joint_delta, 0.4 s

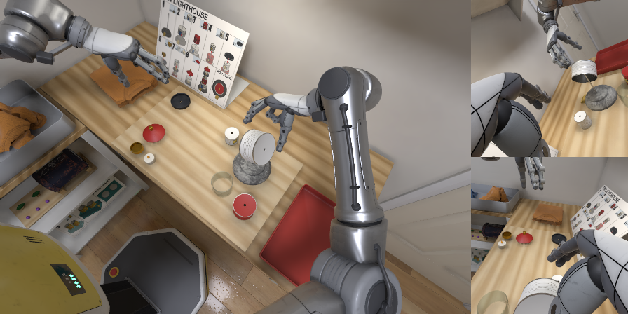R joints 63 45 -35 88 112 -90 -14, 622 -132 1055, -44 11 -89, 24 97 0, 102, tips 9 -9 133, 25 109 136, 7 111 136, -11 44 71. L joints 35 75 -20 139 81 -55 16, 532 206 1099, 17 -22 -96, -58 77 -27, 104, tips 9 10 133, 26 -112 135, 6 -113 135, -11 -43 72. Torso joints 721. Base. Camera 324 -247 1537, 36 24 -90, 60 -80 3

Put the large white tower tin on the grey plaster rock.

R406578543548551646730502t500499500i500504499m500502500r500500500 L499500500500499500500500t500500500m500500500r500500501 B500500500
